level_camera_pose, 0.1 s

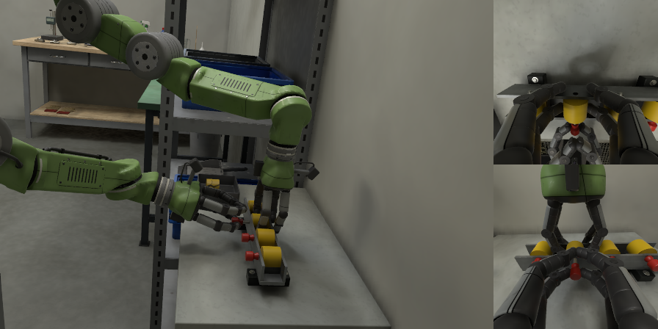R 25 403 845, 96 27 11, 12 0 -99, 0, tips 18 -3 145, 18 6 146, -18 12 145, -18 -14 145. L 91 415 854, -5 100 -1, 11 0 -99, 29, tips 18 23 147, 18 -23 147, -18 -25 147, -18 24 147. Base. Camera 472, 4 32 95, 99 -11 0
R506601461596527511512500401000t500500500i500500500m500500500r500500500 L523604464495600499511500401029t500500500i500500500m500500500r500500500 B500500500

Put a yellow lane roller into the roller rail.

R511600462596526511512500401000t500530478i500458466m500457469r500545468 Lt500500499m500534486r500468487
